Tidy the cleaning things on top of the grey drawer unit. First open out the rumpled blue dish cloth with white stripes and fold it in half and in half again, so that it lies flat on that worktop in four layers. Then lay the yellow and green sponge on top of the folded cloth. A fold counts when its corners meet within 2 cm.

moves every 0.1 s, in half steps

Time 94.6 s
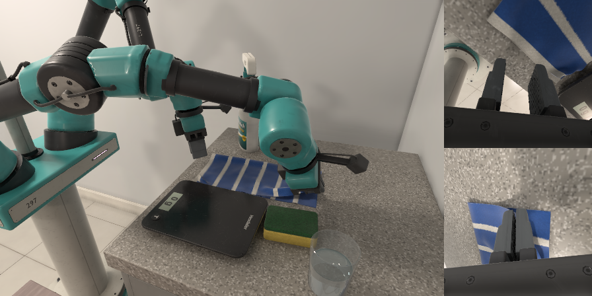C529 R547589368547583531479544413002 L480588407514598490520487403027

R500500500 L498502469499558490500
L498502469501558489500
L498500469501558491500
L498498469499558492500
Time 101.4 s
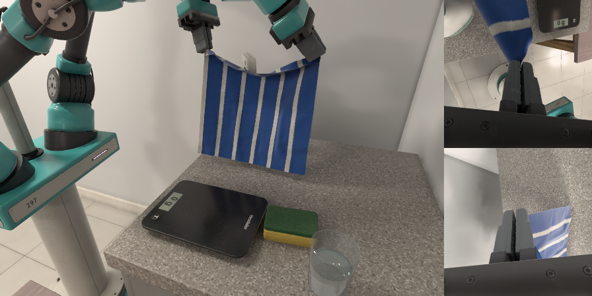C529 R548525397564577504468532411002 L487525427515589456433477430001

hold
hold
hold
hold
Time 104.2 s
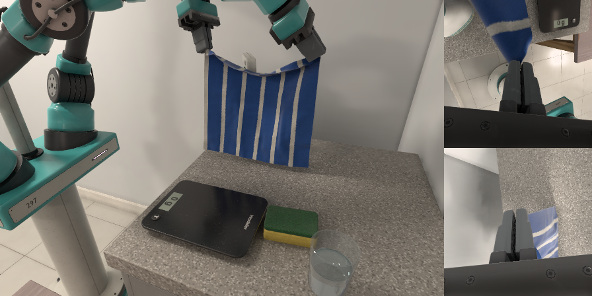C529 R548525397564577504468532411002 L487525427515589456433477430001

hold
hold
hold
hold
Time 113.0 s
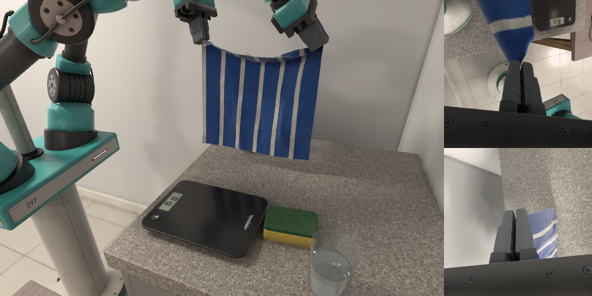C529 R549520396564577504468532411002 L485519427515589456433477430002

R509506516 L509506516
R510510518 L510508518
R509512514 L509510514
R502516499 L502516499
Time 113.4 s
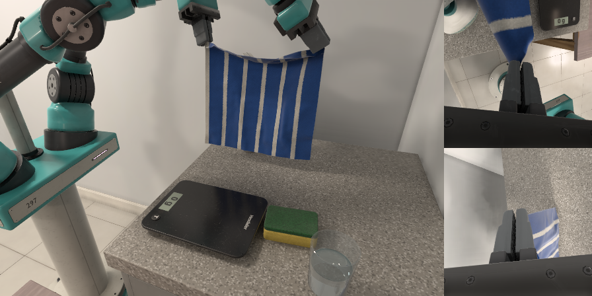C529 R551521400564577504468532411002 L487521430515588456433477430002

R493522485 L495522485
R485528467 L485528467
R479534454 L477534455
R473538446499500504500 L472540446
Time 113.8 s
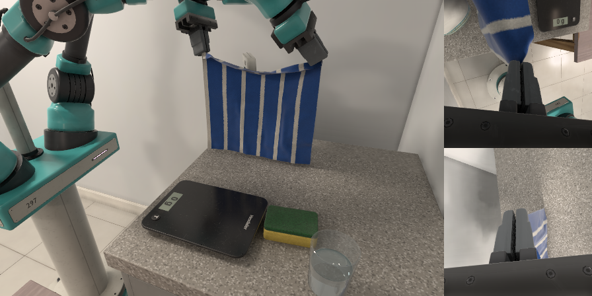C529 R549527395564577504468532411002 L485526426515589456433477430002

R471540444499500511500 L472542446
R472548442500500519500 L473546444
R470550442497500524500 L472550442
R470558442497500524500 L472556440
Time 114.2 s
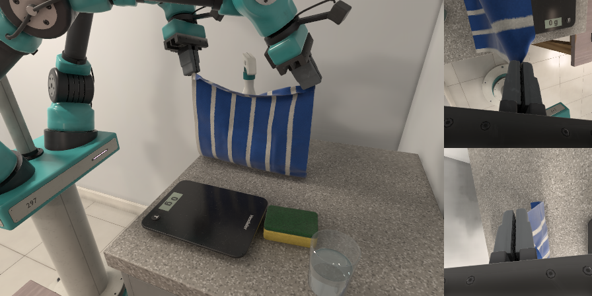C529 R543536383557582504465528411002 L479536414515589456433477430002

R471556444499500517500 L471556444497502499500
R473560446499500511500 L474560447
R477558449 L475558451
R479558454 L477556455
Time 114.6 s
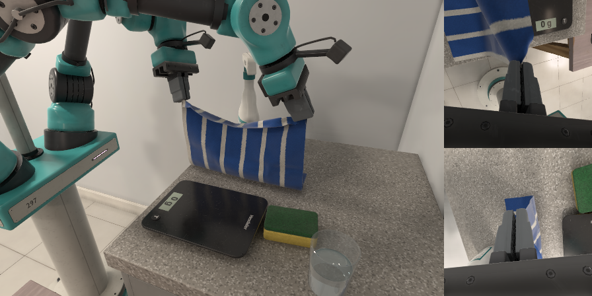C529 R536551370547588503462523410002 L472550400515588455432476430001

R480550460 L480550460
R486536471 L486538471
R491524478 L489524480
R494510494 L496512493
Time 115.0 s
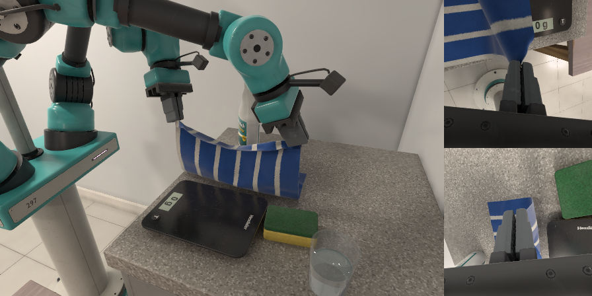C529 R533559363547588503462523410002 L469558394515588455432476431001

L499504498
R500500500
hold
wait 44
R501508504501500502500 L501508504503498501500
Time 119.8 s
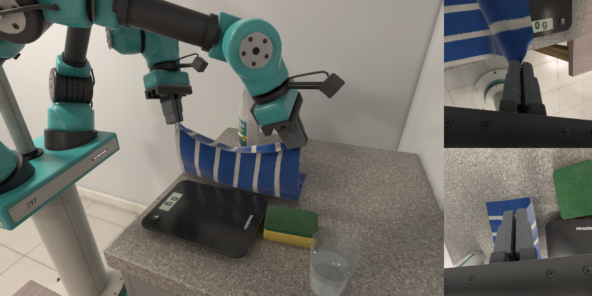C529 R533559363547588503462523410002 L469559393515588455432476431002

R503520508503500503500 L501518508504496501500
R507534515506500504500 L503534516507492502500
R509542520506500504500 L508542525511488503500
R515546531506500506500 L513546534516486503500
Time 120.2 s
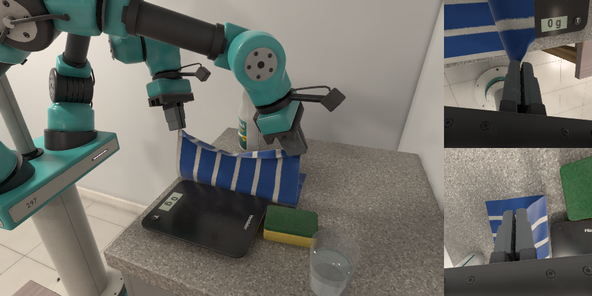C529 R534565365545589506462525411002 L470564396516590460436479427002

R517544539509500508500 L518544540518482504500
R520542542509500508500 L521544546518480504500
R521540544506500506500 L521542546520480504500
R520542542506500506500 L520542542518482504500
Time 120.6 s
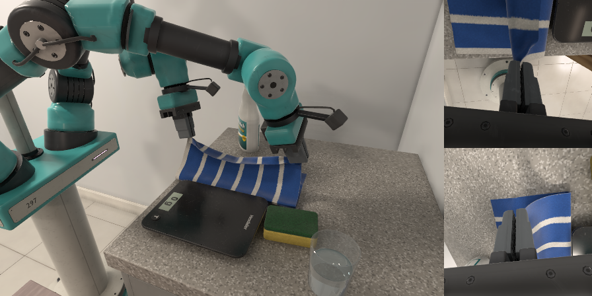C529 R538575374539591512460528413002 L474575406517596477448489415001

R518544534506500506500 L516544537516484505500
R514544529506500504500 L515542531516486503500
R513540525505500503500 L513540527513488502500
R509530520503500503500 L509530520509490501500
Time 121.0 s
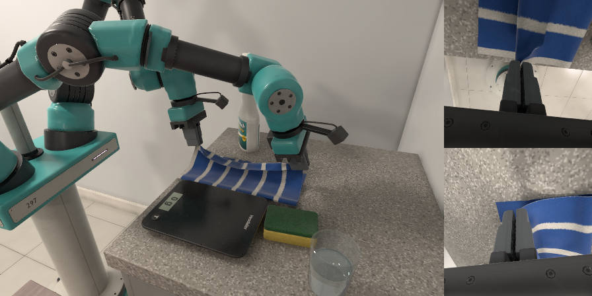C529 R542584381536592515459531414002 L478584413517598489458497409001

R506522513 L505520515507494502500
R502508506501502502500 L503510508
R501504502
hold
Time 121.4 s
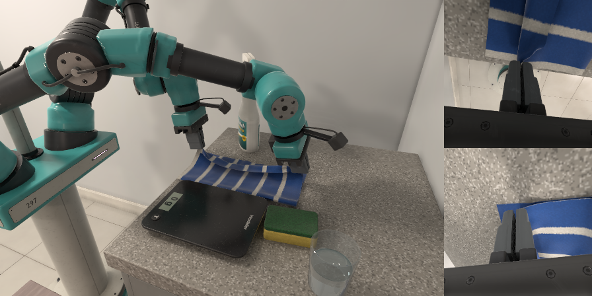C529 R542587383535592516458531414002 L479587415516598493460500408001

L500500500500498500500
hold
hold
hold
R500504500 L501504502504500499500
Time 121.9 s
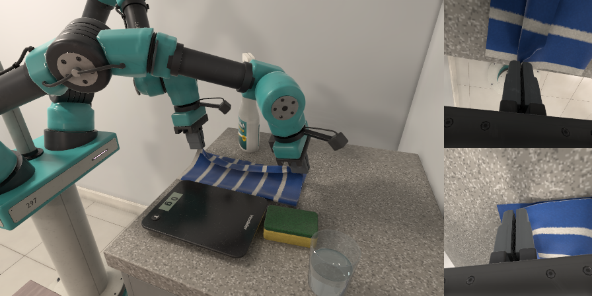C529 R542587383535592516458531414002 L479587415516598493461500408001

R501508502 L501508504508500497500
R501514504 L501514504511500496500
R504518505 L504518505513500496500
R503516503 L504516505511500496500
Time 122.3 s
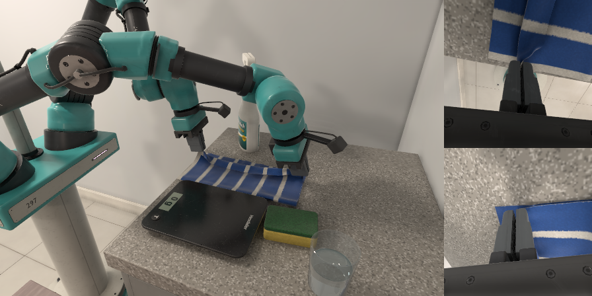C529 R543589384535592516458531414002 L479589416518598499461506408001

R501512502500500500540 L502512506509500497540
R501506502500500500540 L501506502506500498540
R501502502500500500540 L500502500502500499537
L500500500
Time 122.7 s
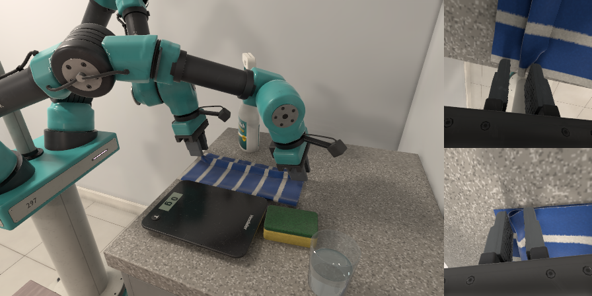C529 R543591384535592516458531414021 L479591417520598505461512409025

hold
hold
hold
hold
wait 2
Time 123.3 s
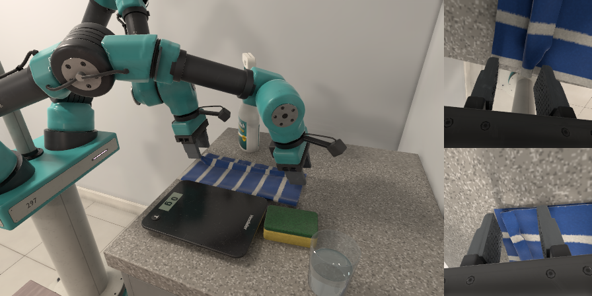C529 R543591384535592516458531414044 L479591417520598505461512409044

R503502503 L502502499498502501500
R507506508498500501500 L506504498497506503500
R511506515496500501500 L509504501497508503500
R513504521 L510504505496506501500
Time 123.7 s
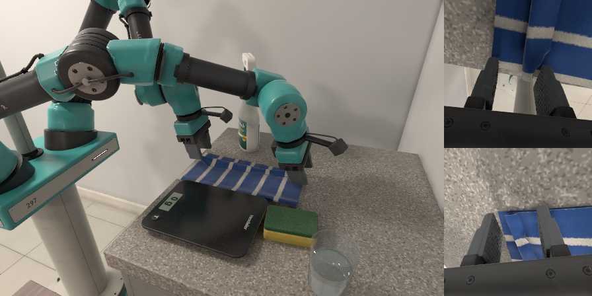C529 R545592386534593514458529414044 L481592417518598502457510410044

R515502525502500499500 L512502511496504501500
R515502527506500498500 L512502517
R515498527507500496500 L511500520499500498500
R515498527508500493500 L511500520
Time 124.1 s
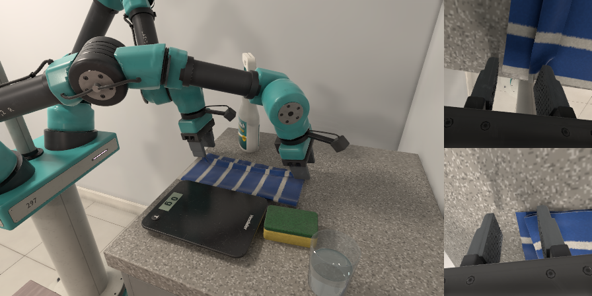C529 R548592392536591518459533415044 L483592420519598500456509410044

R511498522508500493500 L509500516499500498500
R507498515 L506500513
R504498507503500497500 L503500508
hold
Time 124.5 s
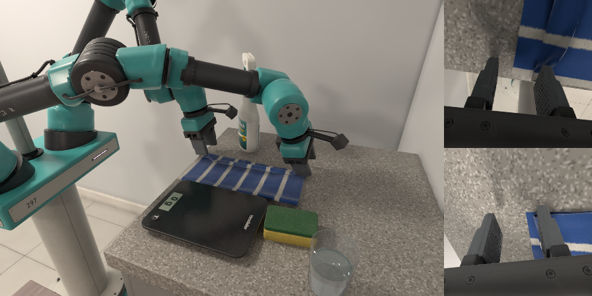C529 R549592395539590521460537416044 L484592423519598500456509410044

hold
hold
hold
R501500504502500499500 L503502503501500502500
R503498509505502496500 L507506508502500506500
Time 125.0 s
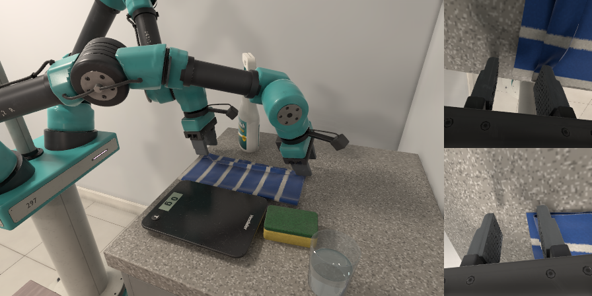C529 R550592395539589522460538417044 L484592423519598500456509410044

R505498515506502494500 L511508513504500505500
R506498517508500493500 L512508517506500504500
R506500519509500495500 L514506523507498502500
R508500516509502495500 L515502525506498498500
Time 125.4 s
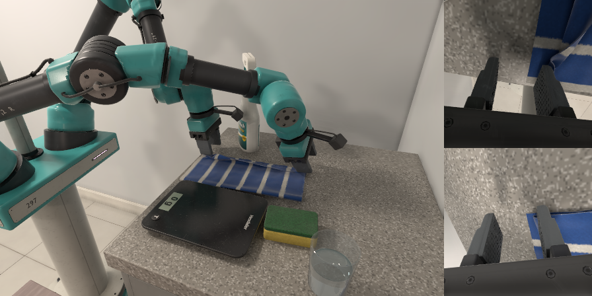C529 R551591399544586527461545420044 L487594427516599505457511411044

R505500515507500496500 L511500520506500498500
R503500509505500496500 L507500515
R504500505 L504502507502500499500
hold
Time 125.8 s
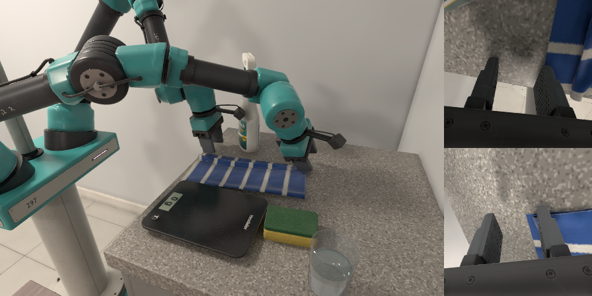C529 R552591401546584529462549421044 L489594430517598507457514411044

L500500500
hold
hold
R497492499500500500497 L500490500
R494482496500500500488 L500478500
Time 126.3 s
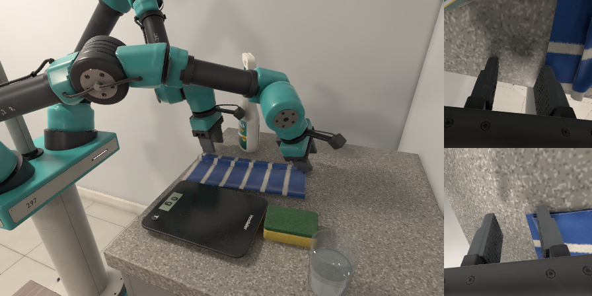C529 R552591401546584529462548421041 L489593430517598507457514411044

R487468494 L499462503
R476462491499498503490 L494454508
R453464490496496508500 L483454525499500503500
R432478491494496513491 L473464545498500507494
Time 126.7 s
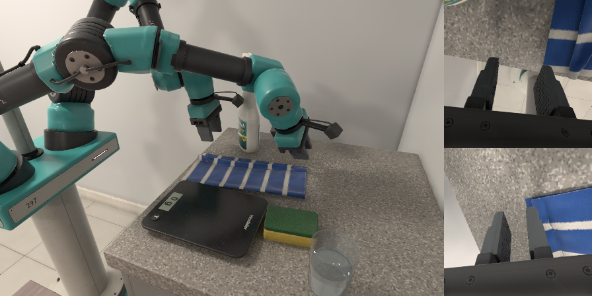C529 R546584399543585529462547420022 L487585432516598506457513411044

R416486494493494517500 L461474568497500509500
R405492494494492519486 L453482579495502510493
R397494494492492520500 L447486587496502512500
R399496496492492520500 L447488587496500512500
